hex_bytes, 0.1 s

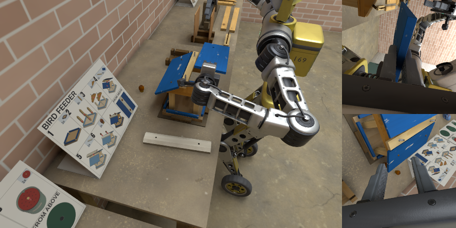R 173 427 1070, -25 72 -65, -24 -70 -68, 40. L 149 490 722, 26 17 95, 11 -98 15, 10. Base. Camera 794, 0 72 69, 100 0 0

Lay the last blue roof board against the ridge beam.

800800800800800800A397D972F7DD78181B944FFF800800800
